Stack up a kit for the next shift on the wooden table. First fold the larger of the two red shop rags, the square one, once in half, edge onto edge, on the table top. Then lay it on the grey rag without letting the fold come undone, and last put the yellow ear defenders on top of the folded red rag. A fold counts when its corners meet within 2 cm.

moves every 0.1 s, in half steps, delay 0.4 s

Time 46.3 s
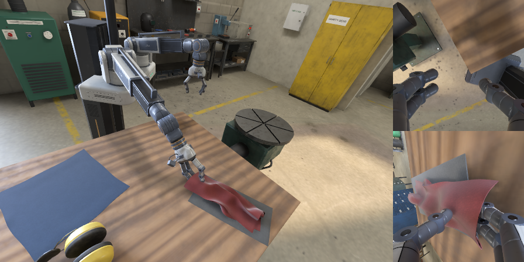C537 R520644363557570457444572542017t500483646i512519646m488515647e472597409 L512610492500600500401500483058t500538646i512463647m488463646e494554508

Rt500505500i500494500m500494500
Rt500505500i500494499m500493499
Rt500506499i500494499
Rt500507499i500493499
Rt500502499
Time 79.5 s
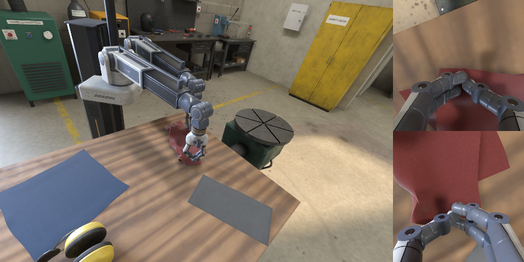C537 R516646393500600500599500511000t500494641i512499642m488497643e498584411 L511646453500600500533500405000t500511641i512505642m488500642e496584472

Rt500501500i500506500m500507500 Lt500500502i500488502m500491502
Rt500492500i500514500m500514500 Lt500507501i500482501m500483501
R496498502t500483500i500520500m500521501 L500498500t500515500i500476500m500479500
Rt500476500i500522500m500523501 L500498498t500523500i500478501m500477501
R494498500t500478500i500523500m500523500 L500498496502500500500t500519499i500478500m500478500
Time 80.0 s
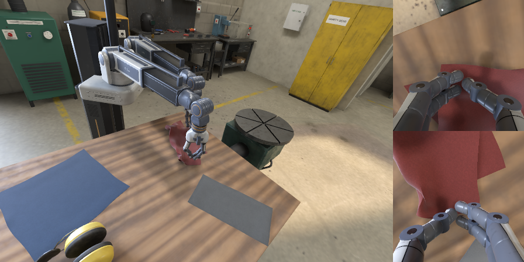C537 R515643393500600500599500511000t500490646i512503647m488503646e498580411 L511643453500600500533500405000t500514645i512498646m488497646e495581473

R496498500500500498500 L500500496t500512500
R496500502 L500500496502502500500m500491500
R496500502m500504500 L500500498
R494498502i500502500 L500498498
R494498500 L500498498500500502500
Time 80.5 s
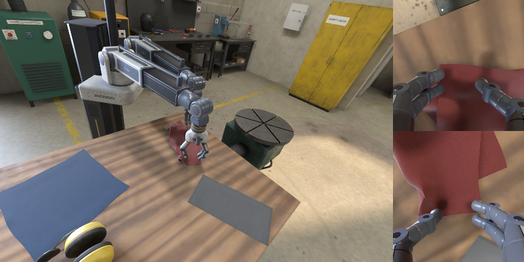C537 R515643393500600500599500511047t500466646i512530647m488531647e497580411 L511643452500600501533501405049t500535645i512469647m488469647e496581472

L500498498
R496500500 L502500498
R496500502500500498500 L502500498502500500500
R494498502 L500498498
R496498502 L500498498502502500500
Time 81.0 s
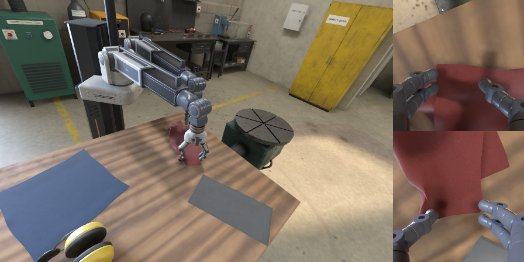C537 R514643393501600500599499511057t500462646i512536646m488537647e496581411 L511643451500600502532502405058t500538646i512463647m488463647e496582470

R496504500 L500502498
R498510502 L500508500
R498516502 L498514502
R500516502 L498514502
R498518502 L498516502
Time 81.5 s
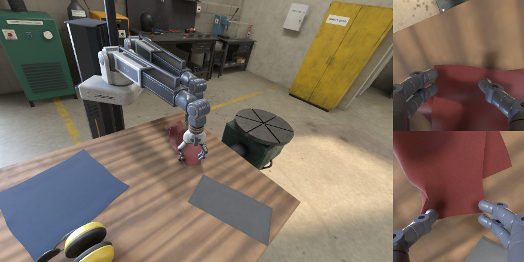C537 R513644392502600500599498511058t500462646i512537646m488537647e495581411 L512644450499600503531503405058t500538646i512463647m488463647e497582468

R498518502 L498514502
R498512502 L498510502
hold
L500506502
Rt500498501
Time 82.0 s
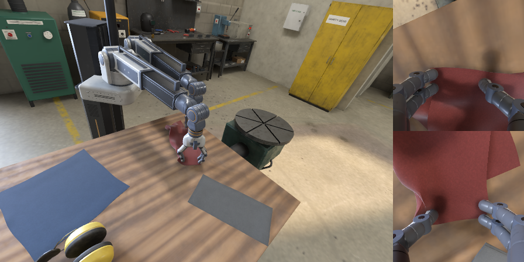C537 R513649392502600500599498511057t500462645i512537646m488537647e495585411 L512648449499600503531504405058t500538646i512463647m488463647e497585467

hold
Rt500504501i500495500m500495500 Lt500495500i500505500m500505500
hold
Rt500505500m500495500 Li500505500m500505500
Rt500505500i500495500m500495500 Lt500495500i500505500m500505500
Rt500505500i500495500m500495500 Lt500495500i500505500m500505500
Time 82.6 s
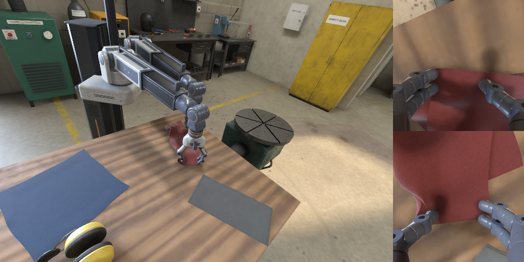C537 R513649392501600500599499511057t500463645i512537646m488537647e496586411 L512648449499600502531502405058t500538645i512463647m488463647e497586468

Ri500495500m500495500 Li500505500m500505500
Rt500505500i500495500m500495500 Lt500495500i500505500m500505500
Ri500495500m500495500 Li500505500m500505500
Rt500504500i500495500m500495500 Lt500495500i500505500m500506500
Rt500504500i500495500m500495500 Li500505500m500505500
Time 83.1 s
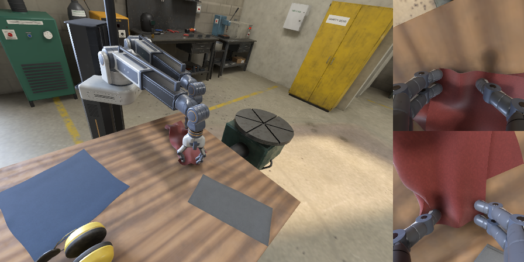C537 R513649392501600500599499511046t500467645i512530647m488529647e496586411 L512648449499600502531502405046t500533645i512470647m488470647e497586468

Rt500504501i500495500m500495500 Lt500495500i500505500m500506500
Ri500495500m500495500 Li500505500m500506500
Rt500504501i500495500m500495500 Lt500495500i500505500m500506500
R502508502t500504500i500495500m500495500 Lt500495500i500505500m500506500
Rt500505500i500495500m500495500 Li500505500m500506500
